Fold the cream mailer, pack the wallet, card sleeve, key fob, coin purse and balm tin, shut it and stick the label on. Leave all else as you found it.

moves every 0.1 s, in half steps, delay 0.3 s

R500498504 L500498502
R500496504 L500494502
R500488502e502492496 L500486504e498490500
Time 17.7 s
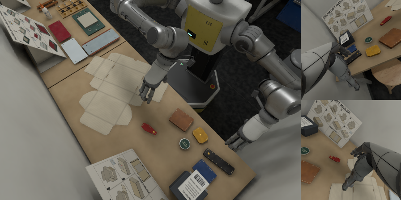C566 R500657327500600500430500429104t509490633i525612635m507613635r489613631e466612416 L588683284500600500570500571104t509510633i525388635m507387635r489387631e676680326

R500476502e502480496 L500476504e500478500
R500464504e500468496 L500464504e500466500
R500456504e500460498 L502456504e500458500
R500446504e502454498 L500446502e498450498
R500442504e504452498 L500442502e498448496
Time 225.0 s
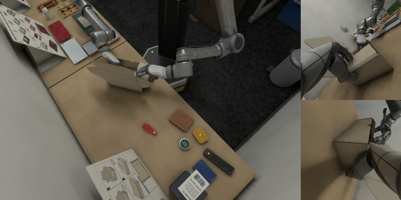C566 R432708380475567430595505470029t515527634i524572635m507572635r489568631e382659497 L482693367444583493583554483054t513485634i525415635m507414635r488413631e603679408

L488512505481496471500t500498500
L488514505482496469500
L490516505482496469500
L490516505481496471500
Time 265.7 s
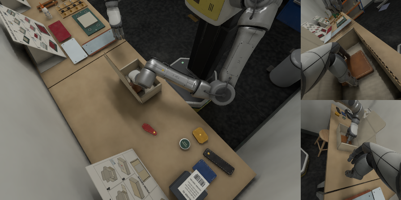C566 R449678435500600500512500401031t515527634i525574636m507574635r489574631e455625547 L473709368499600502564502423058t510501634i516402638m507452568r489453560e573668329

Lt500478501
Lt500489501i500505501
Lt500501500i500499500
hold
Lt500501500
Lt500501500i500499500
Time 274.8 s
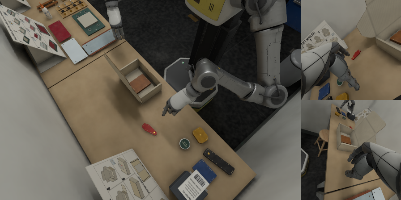C566 R449678435500600500512500401031t515527634i525574636m507574635r489574631e455625547 L522679313498600499581502559072t509510633i516389635m507453580r489457572e624667324

L536504454500462504500
L534502454500462504500
L536502454500462504500
L536502452500462504500
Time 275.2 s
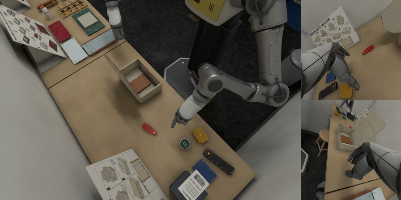C566 R449678435500600500512500401031t515527634i525574636m507574635r489574631e455625547 L529680303495600499562504578072t509510633i516389635m507453580r489457572e628669327

L536502452500462506500
L534502454500460506500
L534504454500460504500
L534502454500462504500
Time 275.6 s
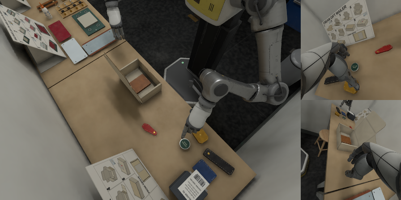C566 R449678435500600500512500401031t515527634i525574636m507574635r489574631e455625547 L536680293491600498538505592072t509510633i516389635m507453580r489457572e629671330

L534502454500462504500
L534502454500462504500
L534502454500462504500
L534502454500462504500
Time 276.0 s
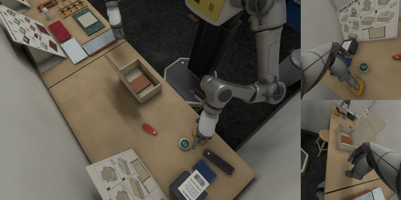C566 R449678435500600500512500401031t515527634i525574636m507574635r489574631e455625547 L543681283488599496512506599072t509510633i516389635m507453580r489457572e629674332

L534502456500462504500e486502497
L534502454500462504500e484500495
L534502454500462504500e482500493
L532506454500462504500
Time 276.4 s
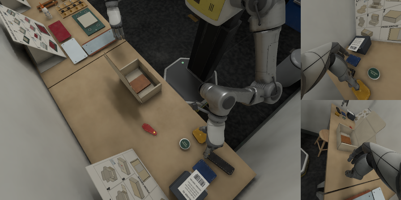C566 R449678435500600500512500401031t515527634i525574636m507574635r489574631e455625547 L550682273486599493484505599072t509510633i516389635m507453580r489457572e626675332

L530510453500462504500
L526518453500460506500
L522526455500462506500
L512540455498468504500
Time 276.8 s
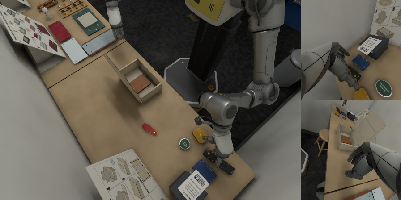C566 R449678435500600500512500401031t515527634i525574636m507574635r489574631e455625547 L557683263485598489458504591072t509510633i516389635m507453580r489457572e622675331

L504550456498474502500
L496554466e478502499
L491546478e488500499
L495528490
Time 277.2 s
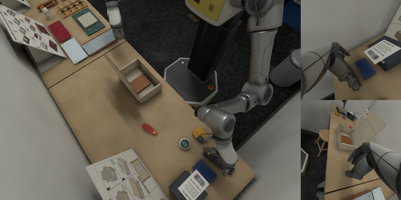C566 R449678435500600500512500401031t515527634i525574636m507574635r489574631e455625547 L560691254485598486438502579072t509510633i516389635m507453580r489457572e616676331

hold
L502500502500500500500
hold
L498504500
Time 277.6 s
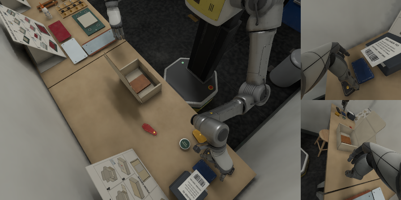C566 R449678435500600500512500401031t515527634i525574636m507574635r489574631e455625547 L559697250485598485437502577072t509510633i516389635m507453580r489457572e615677332

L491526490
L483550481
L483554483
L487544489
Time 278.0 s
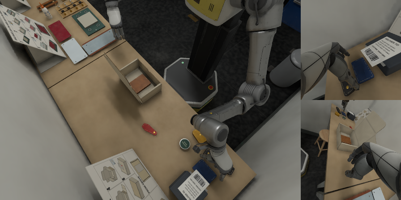C566 R449678435500600500512500401031t515527634i525574636m507574635r489574631e455625547 L558699249486598486437502577072t509510633i516389635m507453580r489457572e614677332

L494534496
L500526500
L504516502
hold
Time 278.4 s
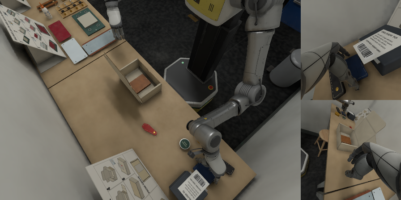C566 R449678435500600500512500401031t515527634i525574636m507574635r489574631e455625547 L555709246486598486437502577073t509510633i516389635m507453580r489457572e611678333

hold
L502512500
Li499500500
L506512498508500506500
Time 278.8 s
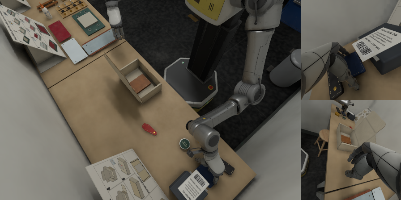C566 R449678435500600500512500401031t515527634i525574636m507574635r489574631e455625547 L555710247486598484437504577073t509510633i517388634m507453580r489457572e611678333

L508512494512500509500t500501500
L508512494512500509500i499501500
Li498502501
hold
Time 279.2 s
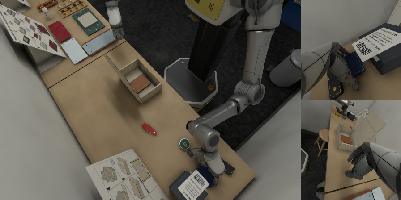C566 R449678435500600500512500401031t515527634i525574636m507574635r489574631e455625547 L555710246484598485437502577075t509510633i517386634m507453580r489457572e611678333

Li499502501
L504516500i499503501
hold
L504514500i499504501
